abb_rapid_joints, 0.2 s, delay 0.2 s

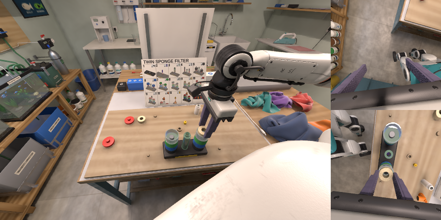R joints 113 79 -103 137 -80 94 -9, 299 -300 1017, 0 0 -100, 92 -39 0, 45. L joints 28 101 9 137 -54 106 -130, 231 335 1129, 0 0 -100, 0 -100 0, 128. Torso joints 402. Base. Head -29 44. Camera 142 -39 1375, 63 -34 -70, -48 -88 0
T_ROB_R: MoveAbsJ [113.3,79.3,-102.9,137.3,-80.0,93.7,-9.4], vmax, fine, tool0;
T_ROB_R: g_MoveTo 45.2;
T_ROB_L: MoveAbsJ [27.8,101.4,9.3,137.2,-54.3,106.2,-129.5], vmax, fine, tool0;
T_ROB_L: g_MoveTo 128.0;
Set_torso [402.2];
Set_base [0.0,0.0,0.0];
Set_head [-28.7,44.1];

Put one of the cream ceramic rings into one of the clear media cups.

T_ROB_R: MoveAbsJ [112.6,79.5,-103.3,137.5,-81.0,93.0,-9.4], vmax, fine, tool0;
T_ROB_R: g_MoveTo 64.2;
